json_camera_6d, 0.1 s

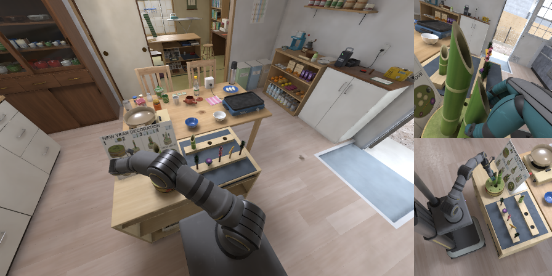R -266 149 758, -4 29 96, 99 -8 7, 28, tips 13 16 104, 18 57 105, 4 56 105. Base. Camera 847, 0 -68 -73
{"arm": {"position": [-0.266, 0.149, 0.758], "rotation": [-0.100, -0.954, 0.282, 0.994, -0.084, 0.067], "gripper": 0.028, "thumb": [0.013, 0.016, 0.104], "index": [0.018, 0.057, 0.105], "middle": [0.004, 0.056, 0.105]}, "base": [0.000, 0.000, 0.000]}

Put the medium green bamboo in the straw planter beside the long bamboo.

{"arm": {"position": [-0.266, 0.154, 0.762], "rotation": [-0.100, -0.954, 0.281, 0.994, -0.084, 0.067], "gripper": 0.013, "thumb": [0.015, 0.032, 0.101], "index": [0.017, 0.047, 0.103], "middle": [0.004, 0.050, 0.103]}, "base": [0.000, 0.000, 0.000]}
